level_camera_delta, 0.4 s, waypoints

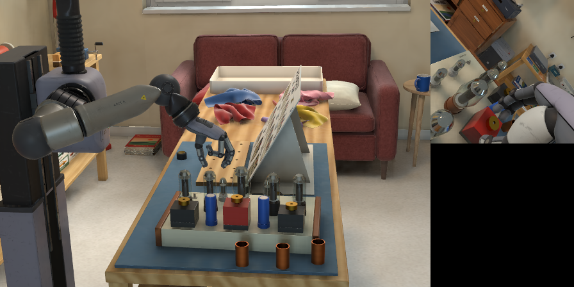R -17 526 1450, 4 100 1, 99 -4 -13, 30, tips 12 18 104, 20 61 105, 5 61 105, -8 34 55. Base. Camera 718, -1 31 95, 100 3 0

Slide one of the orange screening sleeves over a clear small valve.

R500500498500500500501t500500500i500500500m500500500r500500500 B501392500
